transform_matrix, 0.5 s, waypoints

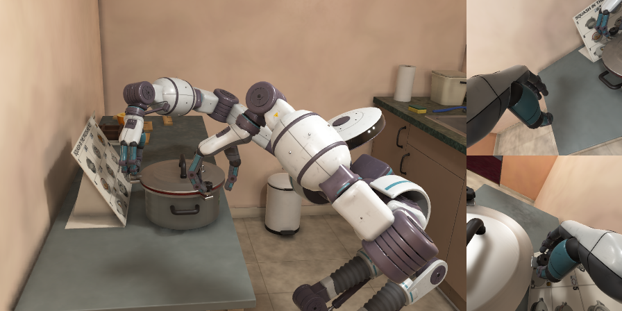R 803 -321 180, 0 -1 -100, 59 80 -1, 36, tips 22 30 153, 33 86 154, 9 86 154. L 698 119 280, 1 0 -100, -97 26 -1, 47, tips 22 -24 153, 34 -91 155, 9 -91 154. Base. Camera 1144 1121 762, -41 -84 -34, -90 43 4
right matrix: -0.804 0.595 0.003 0.803 0.595 0.804 -0.010 -0.321 -0.008 -0.006 -1.000 0.180; gripper: 0.036; thumb: 0.022 0.030 0.153; index: 0.033 0.086 0.154; middle: 0.009 0.086 0.154
left matrix: -0.260 -0.966 0.007 0.698 -0.966 0.260 0.002 0.119 -0.004 -0.006 -1.000 0.280; gripper: 0.047; thumb: 0.022 -0.024 0.153; index: 0.034 -0.091 0.155; middle: 0.009 -0.091 0.154
base: 0.000 0.000 0.000

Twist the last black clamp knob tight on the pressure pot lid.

right matrix: -0.752 0.660 -0.004 0.803 0.660 0.752 0.001 -0.320 0.004 -0.002 -1.000 0.179; gripper: 0.012; thumb: 0.023 0.052 0.148; index: 0.032 0.076 0.153; middle: 0.009 0.077 0.151
left matrix: -0.260 -0.966 0.006 0.699 -0.966 0.260 0.001 0.119 -0.003 -0.005 -1.000 0.279; thumb: 0.021 -0.024 0.153; index: 0.034 -0.092 0.155; middle: 0.009 -0.092 0.154
